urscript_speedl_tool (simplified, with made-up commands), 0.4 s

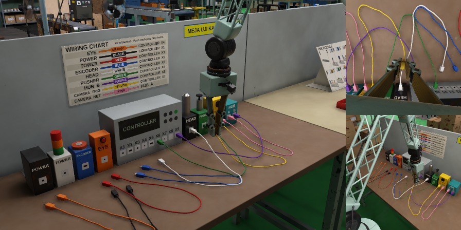R 159 575 1273, -3 100 5, -89 0 -46, 15. Base. Camera 1540, -1 37 93, 100 2 0

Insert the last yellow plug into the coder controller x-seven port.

speedl(in_tool([-0.114, 0.191, -0.007, -0.02, 0.02, -0.19]), a=5)
rq_move(255)
set_base([0.000, 0.000, 0.000])
